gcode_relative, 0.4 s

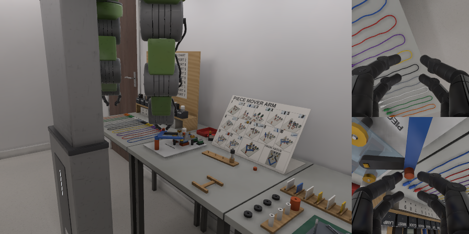R 416 275 94, 32 38 -87, -77 64 0, 22, tips 18 -19 147, 18 19 146, -18 19 146, -18 -19 146. L 236 550 194, 0 0 -100, -91 42 0, 30, tips 18 23 147, 18 -23 147, -18 -23 146, -18 23 147. Base. Camera -314 -778 480, 59 76 -25, 79 -61 2

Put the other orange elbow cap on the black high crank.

T1 G91 G1 X11.9 Y-41.1 Z34.1 A-2.0 B1.8 C-4.4 S26.8
T1 M100 (thumb) 0.0 -2.0 0.0
T1 M100 (index) 0.0 3.4 0.0
T1 M100 (middle) 0.0 2.4 0.1
T1 M100 (ring) 0.0 -1.9 0.1
T2 G91 G1 X0.0 Y0.0 Z0.0 A0.0 B0.0 C0.0 S29.5
